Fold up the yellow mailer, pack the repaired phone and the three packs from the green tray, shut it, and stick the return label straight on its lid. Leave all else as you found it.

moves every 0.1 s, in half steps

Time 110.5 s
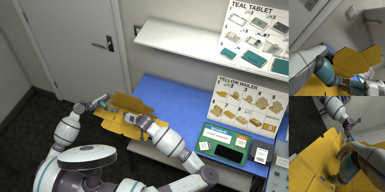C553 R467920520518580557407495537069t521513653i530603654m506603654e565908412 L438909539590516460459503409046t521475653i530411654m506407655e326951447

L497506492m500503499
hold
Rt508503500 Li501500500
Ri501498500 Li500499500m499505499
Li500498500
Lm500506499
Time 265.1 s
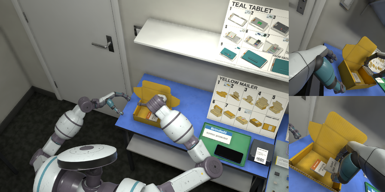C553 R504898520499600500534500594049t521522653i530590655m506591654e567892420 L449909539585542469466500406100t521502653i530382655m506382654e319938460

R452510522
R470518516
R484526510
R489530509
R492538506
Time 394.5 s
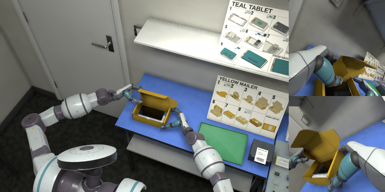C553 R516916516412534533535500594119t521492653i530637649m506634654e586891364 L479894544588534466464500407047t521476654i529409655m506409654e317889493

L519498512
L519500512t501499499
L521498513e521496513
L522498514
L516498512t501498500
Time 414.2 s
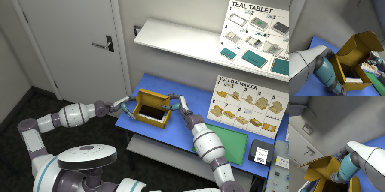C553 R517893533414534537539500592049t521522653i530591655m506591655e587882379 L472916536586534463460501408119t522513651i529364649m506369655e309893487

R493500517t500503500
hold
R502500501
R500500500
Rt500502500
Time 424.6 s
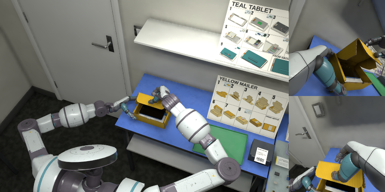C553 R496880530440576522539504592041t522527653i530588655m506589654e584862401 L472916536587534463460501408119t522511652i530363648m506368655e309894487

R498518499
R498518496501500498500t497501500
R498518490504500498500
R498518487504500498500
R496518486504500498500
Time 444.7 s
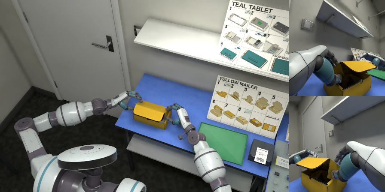C553 R520898513431551551515441580034t522530653i530585654m505584654e585896356 L472899533585551486453560435035t521469652i530415655m506414655e307890487

R532484488492500503500e510470485 Lt500498500i500503499
R528488490492500503500 Lt501495500i500505499
R515494495 Li500504499
R504500498 Lt500497499
Lt499500500i500501500
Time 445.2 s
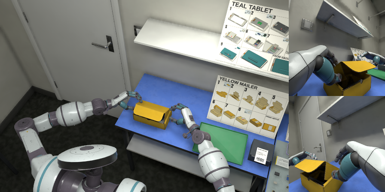C553 R525896511430552548516446583034t522530653i530585654m506585654e587892354 L472899533585551486453560435031t522466653i530417654m506414655e307890487

Lt500502500m500502500
Lt500503501
R498498499497500500500t500498500i500503500m500503500 Li501500500m500501500
R497490497490504499500t500494500i500507500m500507500
R495480493486508498500t500493500i500507500m500507500e521422497 Lt500501500
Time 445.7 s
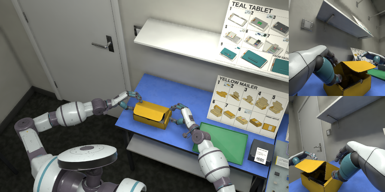C553 R525896511430554547517448584039t522528653i530588654m506588654e588888354 L472899533585551486453560435034t521469653i530416654m506414655e306890486

R495474490483510498500 Li499500500
R495478488480510498500e511440494 Lt501501500
R496474489479512500500 Lt500501500
R496474489477514499500
R491472489476514497500 Lt500499500i500501500
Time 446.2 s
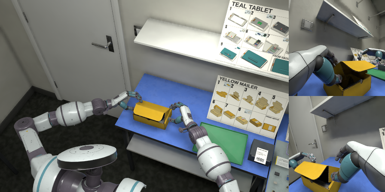C553 R524890508435562544525463589048t522523653i530592654m506592654e591874353 L472899533585551486453560435035t521470653i530415655m506413655e307889487

R477472490480512496500 Lm500502499
R460476491487512494500 Li500502500
R447480493492510491500
R444480494494510489500
R443480492495510490500
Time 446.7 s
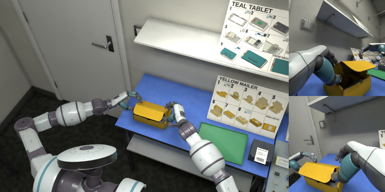C553 R514884506443570543532471590049t522523653i530592654m506592654e591874358 L472899533585551486453560435035t521470653i530416655m506413655e307889487

R443482492494510492500 Li500501500
R448490502495508493500
R456500514500504494500
R457508521
R456510520501500496500 Lt501500500
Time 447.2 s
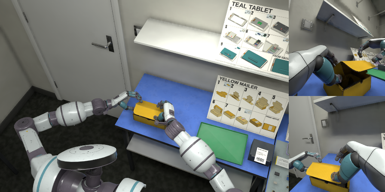C553 R502883507450574544536471589049t522523653i530592654m506592654e589880370 L472899533585551486453560435035t521470653i530415655m506413654e307889487

R454508519500502497500e489520552 Lm500502500
R456508517503502497500 Lt500501500i500501500
R456508517503502497500
R456510517
R470506513501502498500
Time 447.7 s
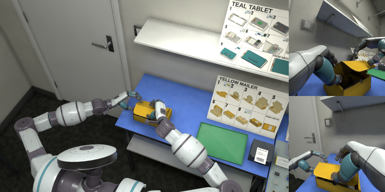C553 R491885511452575546536469588049t522523653i530592654m506592654e585886383 L472899533585551486453560435036t521470653i530415655m506413655e307889486

hold
hold
Li500500499
hold
R502504504
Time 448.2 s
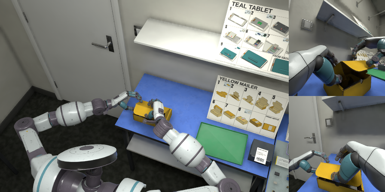C553 R490885512453575547537469587049t522523653i530592654m506592654e584887385 L472900533585551486453560435036t521471653i530415654m506413655e307889486

R503510508 Lt500498500i500502500
R505516510504500498500 Lt501495499i500504500m500503499
R503520508512500495500
R502520504518500492500 Li500504499m500504499
R502520504521500492500e497524482 Lt500498500i500502500
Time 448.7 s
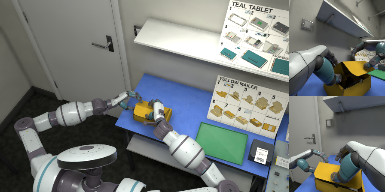C553 R491888514455573552536462585049t522523653i530592654m506592654e583891383 L472900533585551486453560435031t522467652i530417654m506414654e307889487

R503518508515500495500t499501499 Lt500500501m500503500
R507518514 Lt500501500m500502500
R508514518497500500500 Li500500499
R508512518492500503500t498503500 Lt500501500i500499500
R508510518488500505500 Lt500501500m500501499
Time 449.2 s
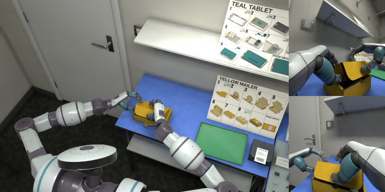C553 R492892517456571554535458584051t522521653i530592654m506592654e583893383 L472900533585551486453560435032t521468653i530417654m506415655e307890486

R510510516486500507500 Lt500502500
R507506514489500504500t498504500
hold
hold
Lt501498500i500501499m500502500
Li500502499
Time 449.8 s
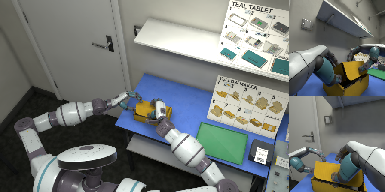C553 R493893519454574549536466587049t521523653i530592654m506592654e583891385 L472900533585551486453560435034t521470653i530416655m506414654e307890486

Rt500502500i500499500m500499500 Lt501497500
Rt500501500i500496500m500496500 Lm500503499
Lt500498500
Ri500501500m500501500 Lt500499500
Rt501507499i500499500m500501500 Li500501500m500502500
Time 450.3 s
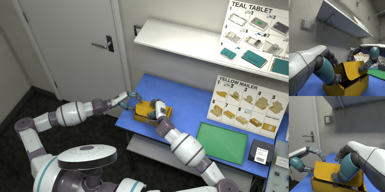C553 R493893519454574549536466587046t521523653i530589654m506589654e583891385 L472900533585551486453560435032t521468653i530417654m506415654e307890486

Lt500501500
Ri500497500m500499500 Li500500501
Rt501506500m500498500
Ri500498500
Lt500501500m500501499
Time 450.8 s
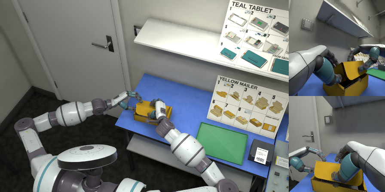C553 R493893519454574549536465587043t521526653i530587654m506591654e583891385 L472899533585551486453560435033t521469653i530416655m506414655e307890486

Li500500499
Rt500505499
Lm500502500
Lt501499500i500501500
Lt501496500i500503500m500503500
R499502502506500500500
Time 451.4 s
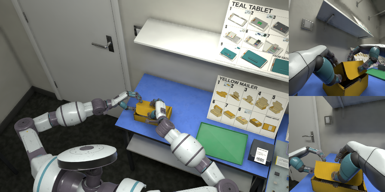C553 R493893519454574549536465587042t521526653i530587654m506591654e583891385 L472900533585551486453560435033t521468653i530416655m506414655e307890486

R500504503510500498500
R500504503514500496500 Lt500500499
R500504503511502496500 Lt500501500i500501500
Lt500502500
Lm500502500
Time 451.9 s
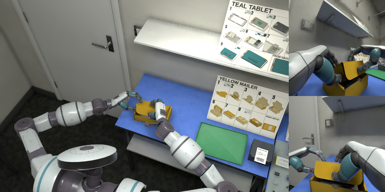C553 R493893520456571554536458584040t521527653i530587654m506589654e583894383 L472899533585551486453560435033t521468653i530416655m506414655e307890486

hold
Rt500506500i500498500m500498500 Lt500501500i500500499
hold
Lt500501500
hold
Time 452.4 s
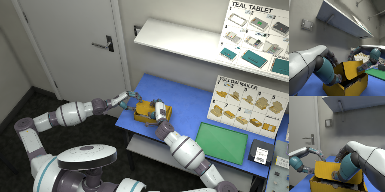C553 R493893520456571554536458584038t521529653i530585654m506589655e583894383 L472899533585551486453560435034t521469653i530416654m506414655e307890486

Lt500499500i500502500m500502499
Rt501504499 L497500503t500498500
L493498505m500503499
L489496506
Rt500506499i500498499m500496499 L488496505
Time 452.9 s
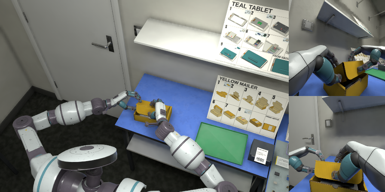C553 R493893520456571555536458584037t522529653i530585654m506589655e583894383 L470899534585551486453560435031t521468653i530417654m506415655e306886487

L485496508
Ri500499500 L478494510497500500500t500501500e488404514
L474490512496500502500i500498500m500499500
L471486512495500503500
Rm500495499 L472490510495500503500
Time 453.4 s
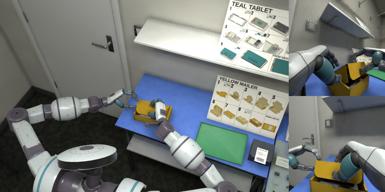C553 R493893520456571555535458583036t522530653i530583654m506589655e582894383 L464897536584551485453558433033t521468653i530416654m506415654e302867489

L474488512495500503500t500501501
Rt500504499 L482492508
L492496503
hold
hold
hold
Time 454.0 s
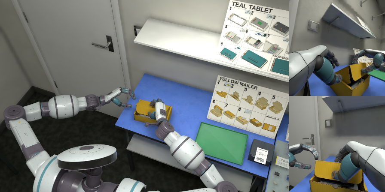C553 R493893520456571555536458583036t522530653i530583654m506589655e582894383 L461896537584552484452556432034t521469654i530415654m506415655e301860488

R498508499504500498500
R498514496510500498500
R498516493513500498500
R498516493511500496500
R497514495511500496500
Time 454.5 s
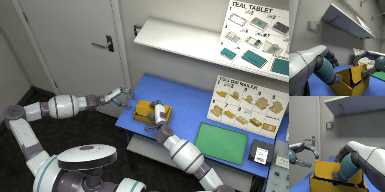C553 R493896518458568560534450580036t522530653i530583654m506589655e582898380 L461896537584552484452556432034t521469654i530415654m506415655e301860488

R497514495511500496500
R497516495513500498500e495522485
R497516495513500498500
R497516497511500496500
R497514497511500496500
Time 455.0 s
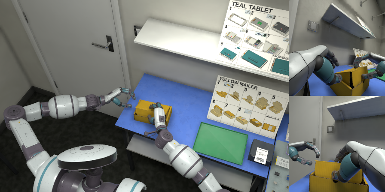C553 R492898517460562567532441574036t522530653i530583654m506589655e580903376 L461896537584552484452556432034t521469654i530415654m506415655e301860488

R498514496511500496500
R498514496510500498500
hold
R498504499503500500500
hold
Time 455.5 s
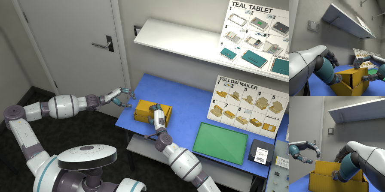C553 R492900516461559570531436571036t522530653i530583654m506589655e579907373 L461896537584552484452556432034t521469654i530415654m506415655e301860488

hold
hold
R500498503489500504500t500502500m500497499
R500494506478500507500t501500500m500499500
R501490508469500510500t500499500i500501500m500501500
R500494506467500511500
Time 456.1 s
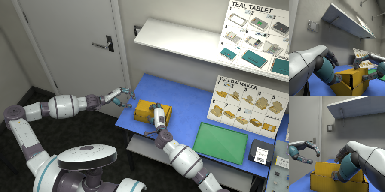C553 R492899517458565563534447578038t522528653i530583654m506590655e581902377 L461896537584552484452556432034t521469654i530415654m506415655e301860488

R502498504465500509500t500499500i500502500m500501500
R502500504468500509500e512450532
R500502503478500507500
hold
hold
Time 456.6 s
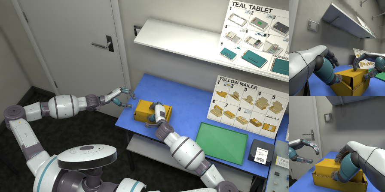C553 R492899517453574548536466587041t522528653i530585654m507592655e583893383 L461896538584552484452556432034t521469654i530415654m506415655e301860488

hold
R500504500493500502500t500499500i500502500m499500500
R498506499489500504500t500495500i500507500m499503499
R498508499486500504500i500508500m499503499
R500510497483500504500t500495500
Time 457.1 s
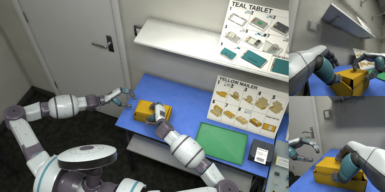C553 R492900516452576543537473589050t522524653i530592654m506596654e583891384 L461896537584552484452556432034t521469654i530415654m506415655e301860488

R502512501479500506500m499501500
R502510504478500507500
R503512505481500507500m499499500
R502508504485500505500m499499500
R502506501489502504500i500501500
